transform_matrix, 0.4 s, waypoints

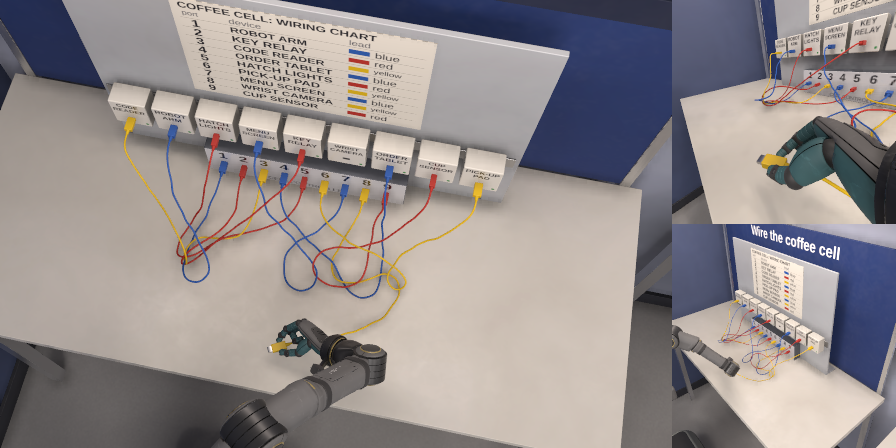R 442 -117 57, -33 69 -65, 90 43 0, 5, tips 13 27 104, 13 52 105, 5 37 54. Base. Camera 69 -300 1755, 36 7 -93, 19 -98 0
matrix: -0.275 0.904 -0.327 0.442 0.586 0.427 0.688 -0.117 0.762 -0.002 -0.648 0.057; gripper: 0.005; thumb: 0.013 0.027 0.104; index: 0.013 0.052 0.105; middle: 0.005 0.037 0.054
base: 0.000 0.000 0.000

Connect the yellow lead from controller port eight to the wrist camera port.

matrix: -0.057 0.996 -0.071 0.474 0.646 0.091 0.758 -0.117 0.761 -0.003 -0.648 0.085; gripper: 0.000; thumb: 0.013 0.034 0.102; index: 0.014 0.045 0.104; middle: 0.005 0.037 0.053
